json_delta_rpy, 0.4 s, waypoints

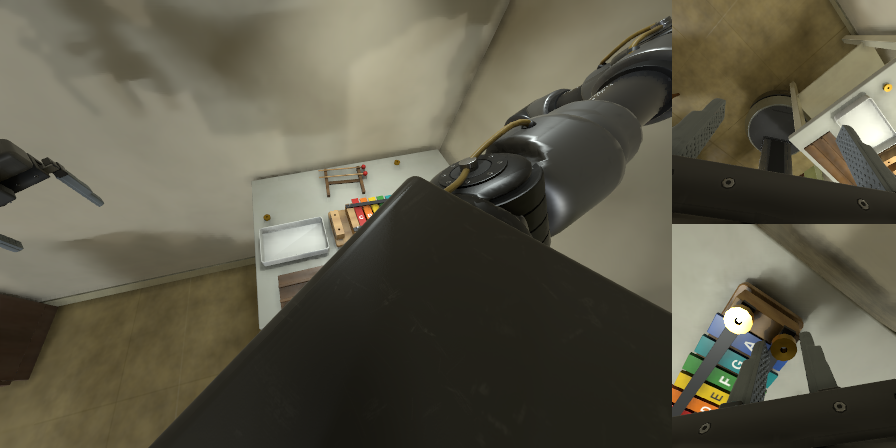R 67 -752 84, 0 0 -100, -98 -22 0, 31. L 590 102 373, 0 0 -100, 0 -100 0, 110. Base. Head -49 57. Camera 96 -53 687, 36 -41 -84, -75 -66 0

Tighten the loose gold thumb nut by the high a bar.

{"right": {"position": {"x": 0.1, "y": 0.9, "z": -0.2}, "rotation": {"roll": 0.0, "pitch": 0.0, "yaw": 22.9}, "grip": 0.30}, "left": {"position": {"x": -0.3, "y": -0.6, "z": 0.3}}, "base": {"forward": -0.1, "left": 0.0, "turn_left": 0.0}, "head": {"pan": 0.1, "tilt": 0.0}}
